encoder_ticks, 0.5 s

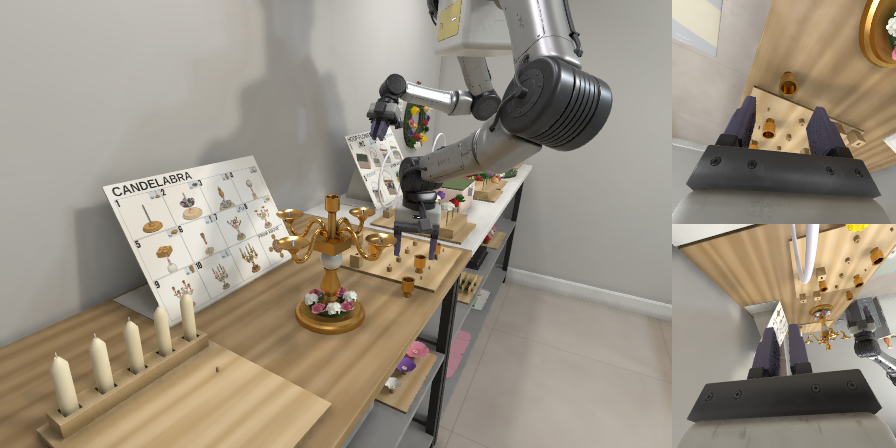R joints -38 23 12 140 52 -79 -49, 222 -255 300, 28 49 -82, -86 50 0, 15. L joints 2 53 -70 117 19 -67 -33, 167 250 116, 0 0 -100, 97 -22 0, 64. Torso joints 634. Base. Camera 333 1071 473, 1 -94 -34, -100 -2 2
1611,2310,2181,3641,2640,1153,1489,15,2067,2653,1253,3376,2270,1286,1668,64,634,0,0,2048

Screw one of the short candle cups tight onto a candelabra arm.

1611,2310,2181,3641,2641,1154,1488,15,2069,2598,1244,3249,2261,1358,1642,64,634,0,0,2048
